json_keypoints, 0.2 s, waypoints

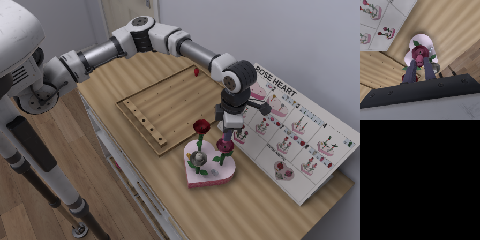R 494 -493 218, 0 0 -100, -86 -52 0, 20. Base. Camera 3 -637 858, 55 35 -76, 54 -84 0
{"arm": {"points": [494.1, -492.9, 337.7, 511.5, -482.4, 217.8, 477.3, -503.0, 217.7]}, "base": [0.0, 0.0, 0.000]}

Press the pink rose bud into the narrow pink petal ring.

{"arm": {"points": [494.8, -494.1, 332.5, 503.7, -488.8, 212.6, 486.6, -499.2, 212.5]}, "base": [-0.3, -0.1, 0.000]}
